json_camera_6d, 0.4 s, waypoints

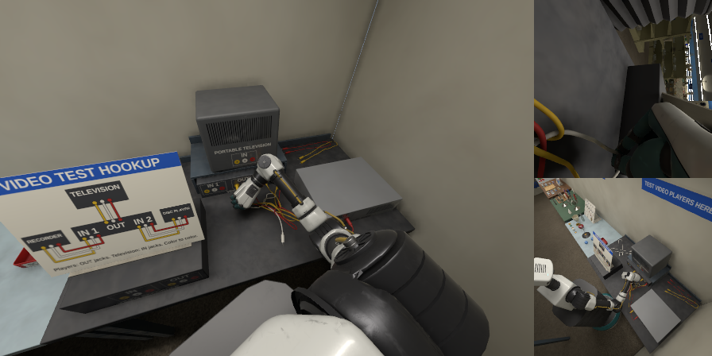R -124 112 725, -63 39 67, -29 69 -66, 0, tips 15 41 125, 17 48 125, 7 45 62, -11 43 56, -22 42 51. Base. Head -38 45. Camera 668, 1 -69 -73
{"arm": {"position": [-0.124, 0.112, 0.725], "rotation": [0.725, 0.610, 0.321, -0.286, 0.690, -0.665], "gripper": 0.000, "thumb": [0.015, 0.041, 0.125], "index": [0.017, 0.048, 0.125], "middle": [0.007, 0.045, 0.062], "ring": [-0.011, 0.043, 0.056], "little": [-0.022, 0.042, 0.051]}, "base": [0.000, 0.000, 0.000], "head": [-0.667, 0.790]}

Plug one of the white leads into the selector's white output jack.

{"arm": {"position": [-0.133, 0.113, 0.724], "rotation": [0.731, 0.593, 0.338, -0.254, 0.696, -0.671], "gripper": 0.000, "thumb": [0.017, 0.060, 0.117], "index": [0.021, 0.031, 0.116], "middle": [0.007, 0.045, 0.063], "ring": [-0.010, 0.043, 0.056], "little": [-0.021, 0.041, 0.051]}, "base": [0.000, 0.000, 0.001], "head": [-0.666, 0.790]}
